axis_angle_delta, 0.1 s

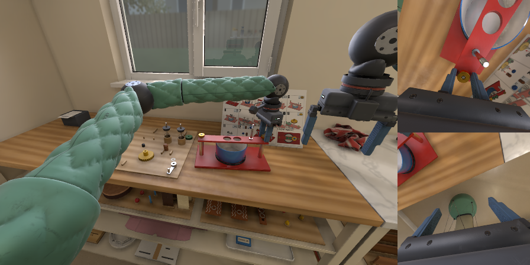R 556 -149 260, 0 0 -100, 0 -100 0, 110. L 795 -11 124, 0 0 -100, 86 51 0, 34. Base. Camera 148 32 461, 82 33 -48, 37 -93 -1

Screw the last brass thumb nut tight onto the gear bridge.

right position: 0.0 0.0 0.1
left position: 0.0 0.0 -0.1; rotation: 0.00 0.00 1.00 28.0
base: 0.0 0.0 0.0
